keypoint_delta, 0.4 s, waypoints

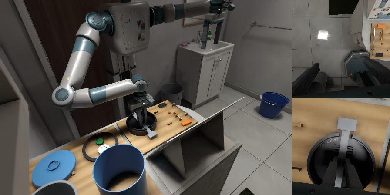R -53 623 664, 0 100 0, -84 0 -53, 20. L 368 277 952, 0 100 0, -75 0 -66, 128. Base. Camera 655, -3 56 83, 100 5 0

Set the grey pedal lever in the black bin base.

R500502498482499492516499513 L500500500 B500500500
